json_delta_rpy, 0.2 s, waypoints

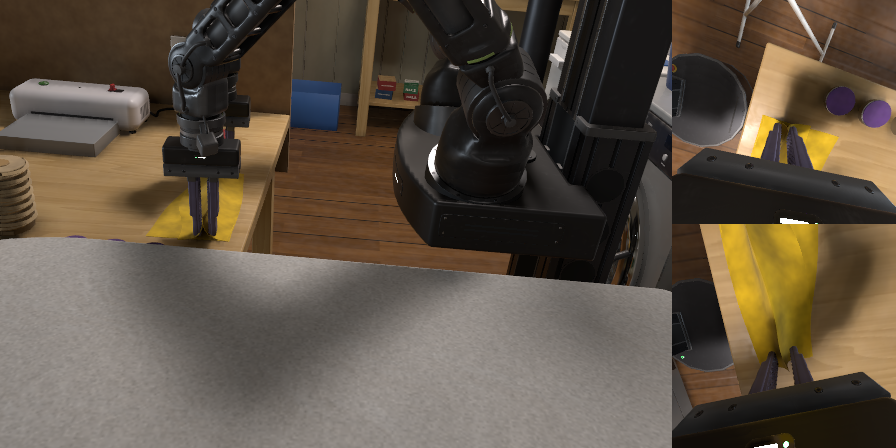R 510 -17 17, 0 0 -100, 99 11 0, 22. L 487 206 17, -1 0 -100, 99 10 -1, 12. Camera 274 1064 509, 0 -88 -48, -100 -5 7

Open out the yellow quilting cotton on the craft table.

{"right": {"position": {"x": -0.5, "y": 0.0, "z": 0.3}, "rotation": {"roll": 0.0, "pitch": 0.0, "yaw": -0.1}, "grip": 0.11}, "left": {"position": {"x": -0.5, "y": 0.0, "z": 0.2}, "grip": 0.06}}
